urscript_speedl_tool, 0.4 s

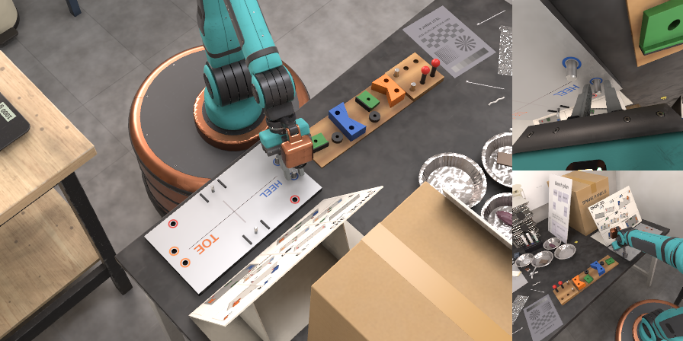R 32 1494 875, 20 84 -51, 93 0 37, 23. Camera 1528, -3 86 51, 100 4 0

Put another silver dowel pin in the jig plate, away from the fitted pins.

speedl(in_tool([-0.016, 0.002, -0.022, 0.00, 0.00, 0.00]), a=5)
rq_move(189)
